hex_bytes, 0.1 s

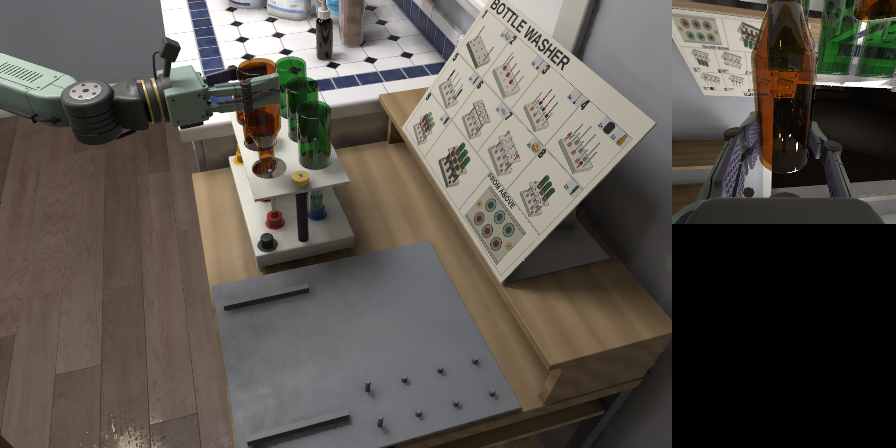R -111 435 753, 92 1 39, -39 5 92, 55. Base. Camera 1582, 0 70 71, 100 -1 0

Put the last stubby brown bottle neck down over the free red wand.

84F80F8018008008009CD800800800
